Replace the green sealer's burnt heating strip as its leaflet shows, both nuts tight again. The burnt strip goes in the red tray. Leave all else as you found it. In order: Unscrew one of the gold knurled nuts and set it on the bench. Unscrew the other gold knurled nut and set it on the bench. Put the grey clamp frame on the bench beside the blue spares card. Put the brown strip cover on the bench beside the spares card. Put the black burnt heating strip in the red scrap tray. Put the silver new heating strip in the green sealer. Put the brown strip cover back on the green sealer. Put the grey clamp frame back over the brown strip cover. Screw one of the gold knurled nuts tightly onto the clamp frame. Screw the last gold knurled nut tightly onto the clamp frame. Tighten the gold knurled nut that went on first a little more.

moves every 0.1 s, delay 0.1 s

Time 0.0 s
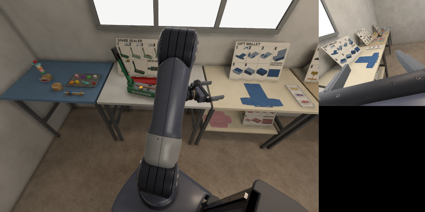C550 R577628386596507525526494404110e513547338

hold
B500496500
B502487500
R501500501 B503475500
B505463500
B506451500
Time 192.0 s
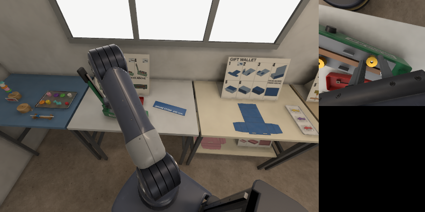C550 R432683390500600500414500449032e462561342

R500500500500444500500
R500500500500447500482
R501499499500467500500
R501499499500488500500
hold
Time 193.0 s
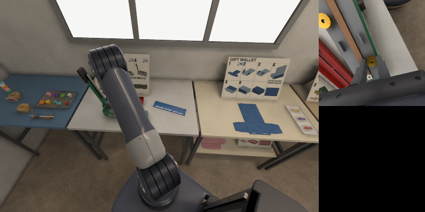C550 R432683390500600500447500415024e462562342

R500499500500558500500
R500499500500558501500
R501499500500557501500
R501499499500557500500
R501499500500558500500
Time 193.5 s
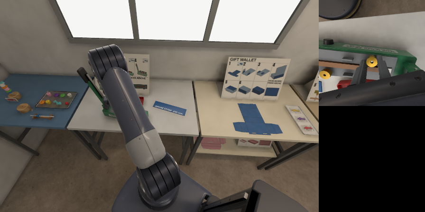C550 R432683390500600500400500505025e462562342

R501499500500559500500
R501499500500559500500
R501499499500557500500
R500499499501559500500
R501499499500554500500
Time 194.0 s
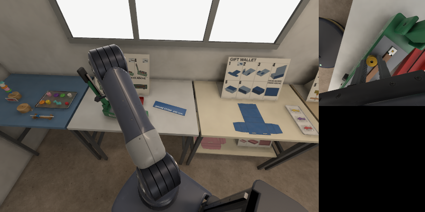C550 R432683391500600500448500585026e462562342

R501499499500534500500
R501499499500514500500
hold
hold
R500499499500522500500
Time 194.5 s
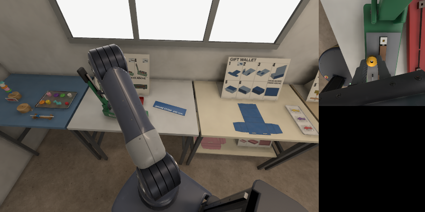C550 R432682390500600500497500600025e462561342

R500499499500544500500
R501499499500552500500
R501499499500549500500
R501499499500532500500
R500500500500512500515
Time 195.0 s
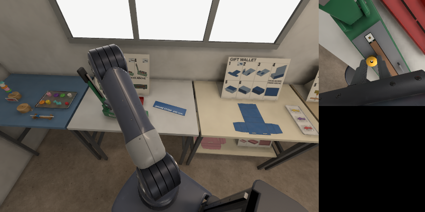C550 R432682390500600500560500580025e462561342

R500500500500503500507
hold
hold
hold
hold
R502490499500498501500
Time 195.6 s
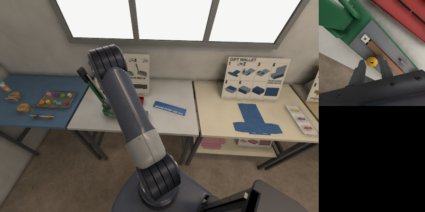C550 R432683391500600500569500573032e462562342

R504483500500494500500
R509483501500480500500
R515489501500465500506
R521494502500455500500
R523496503500448500500
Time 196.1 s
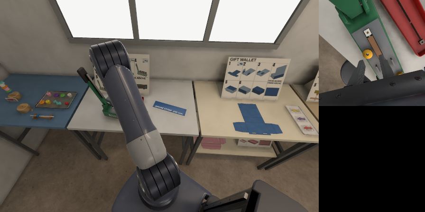C550 R438676391500600500528500596038e467557340

R524499503500446500500
R524500503500445500500
R524501503500445500500
R523501503500445499500
R523501503500444499500
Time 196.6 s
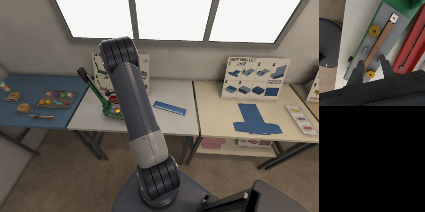C550 R450676393500600500432500573038e473555342

R523502503500447500500
R522502502500450500500
R520501502500455500500
R514500502500467500500
R509500501500478500500
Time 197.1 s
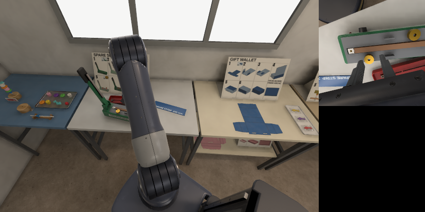C550 R461677395500600500400500497038e479555343

R504500500500489499500
R502500499
hold
hold
R500506500500500501496
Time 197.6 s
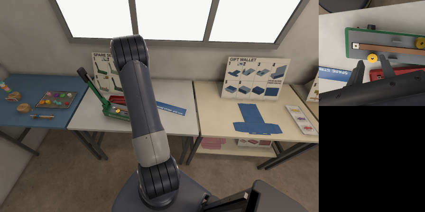C550 R462678395501600500401501487038e479555343

R500511500501500501500
R500511499
R500509499
hold
hold
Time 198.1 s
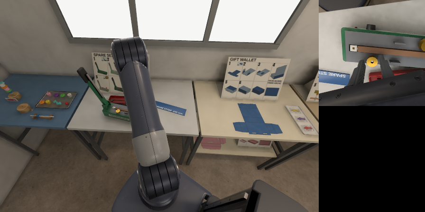C550 R462683395500600500401500487034e478557346

hold
hold
R500500499500500500480
hold
hold
hold
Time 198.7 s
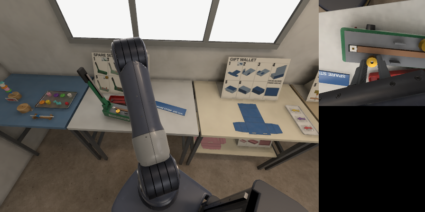C550 R462683395500600501401500487025e478557346

R501499500500504500500
R501499500500521500500
R501499500500540500500
R501499500500549500500
R501499500500550500500
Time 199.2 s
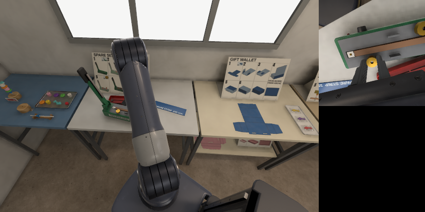C550 R462683395500600500407500535024e478557346

R501499500500551500500
R501499500500551500500
R501499500500551500500
R501499499500551500500
R501499499501551500500
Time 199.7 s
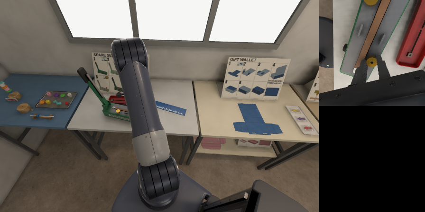C550 R461683395500600500475500597024e478558346

R502499499501547500500
R502499499500530500500
R501499499500511500500
hold
R501499499500500500500
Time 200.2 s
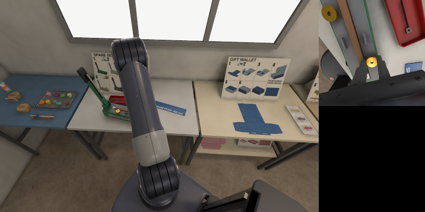C550 R462683395500600500520500598024e478558346

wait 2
R501499499500521500500
R501499499500543500500
R501499499500552500500
R501499499500549500500
R501499499500531500500
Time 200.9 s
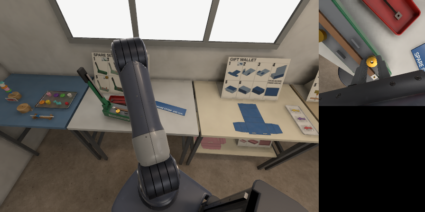C550 R462683395500600500565500576024e478558346

R501499499500512500515
R501499499500503500508
hold
hold
hold
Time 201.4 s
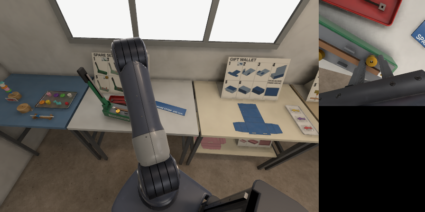C550 R462683395500600500584500555032e478557346

hold
R500499499500476500500
R500499499500453500500
R500499500500445500500
R500500500500444500500
R501500499500444500500
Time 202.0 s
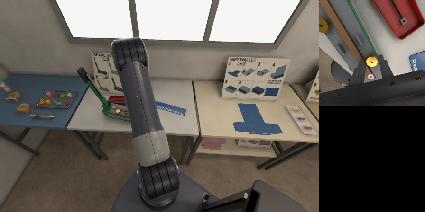C550 R462683395500600500523500597032e478557346

R501499499500443500500
R500499500500445500500
R500499500500445500500
R500500499500444500500
R501500499500443500500
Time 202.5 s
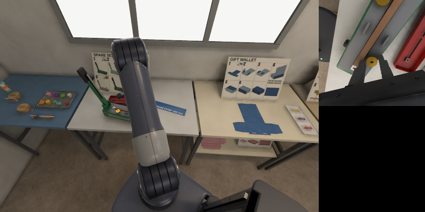C550 R462683395500600500426500568032e478557346

R501500499500444500500
R500499499500443500500
R500499499501445500500
R500499500501445500500
R501499500500444499500
